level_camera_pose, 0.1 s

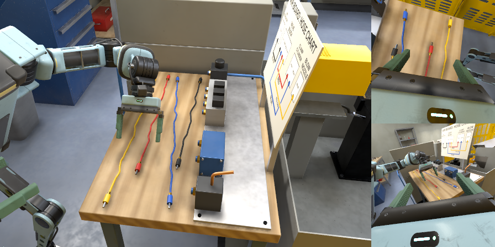R -321 441 380, 60 7 79, 80 -6 -60, 110. L -139 611 689, -8 76 -64, -99 0 13, 110. Base. Camera 700, 0 63 78, 100 -1 0
R420610345560507579580494440110 L465653422492576436401500513110 B500500500

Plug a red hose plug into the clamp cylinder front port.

L466655423492578438401500512110
